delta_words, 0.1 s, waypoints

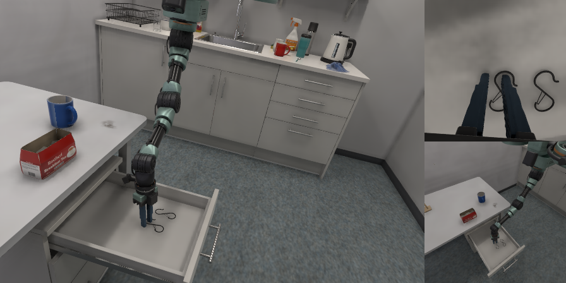R -113 750 703, 9 99 -6, 54 0 84, 18. Camera 763, 8 48 87, 99 -17 0

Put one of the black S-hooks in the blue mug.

R down 4 away 1 cw 1 close 18
